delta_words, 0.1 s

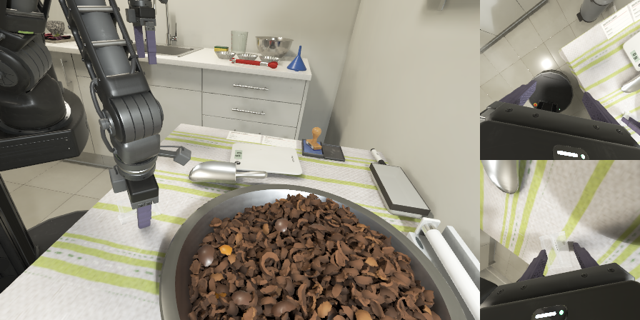R -193 390 435, -18 94 29, 48 35 -80, 62. L -300 154 910, 0 100 0, 56 0 -83, 110. Camera 1177, 4 50 87, 100 -7 0

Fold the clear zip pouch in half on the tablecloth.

R up 5 near 1 tipnear 2 tipright 1 L right 0 tipaway 0
